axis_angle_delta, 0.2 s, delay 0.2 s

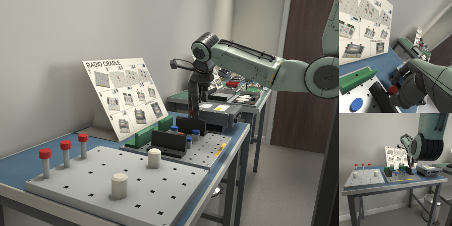R 214 -454 923, -1 -1 -100, -50 -87 1, 14, tips 12 34 149, 29 79 150, 8 54 84, -13 50 74. Base. Camera 737 384 1157, -44 -87 -24, -90 44 5

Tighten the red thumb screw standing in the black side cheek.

position: 0.0 0.0 0.0; gripper: 0.0; thumb: -0.2 1.8 -0.1; index: 0.3 -1.8 -0.3; middle: 0.0 0.0 0.0; ring: 0.0 0.0 -0.1
base: 0.0 0.0 0.0
